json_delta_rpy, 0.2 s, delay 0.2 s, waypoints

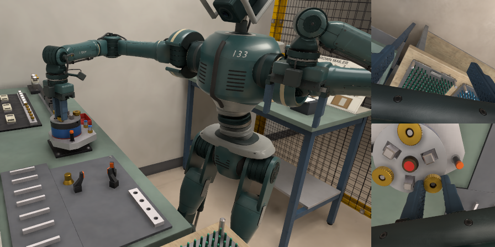R 446 -434 136, 0 0 -100, -9 100 0, 26. L 253 291 302, 0 0 -100, 0 100 0, 110. Base. Camera 934 519 536, -72 -58 -38, -64 76 6

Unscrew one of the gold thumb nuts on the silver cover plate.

{"right": {"position": {"x": -0.7, "y": 0.5, "z": 0.7}, "rotation": {"roll": 0.0, "pitch": 0.0, "yaw": -14.9}, "grip": 0.27}, "left": {"position": {"x": -0.1, "y": 0.4, "z": 0.2}}, "base": {"forward": -0.1, "left": 0.0, "turn_left": 0.0}}
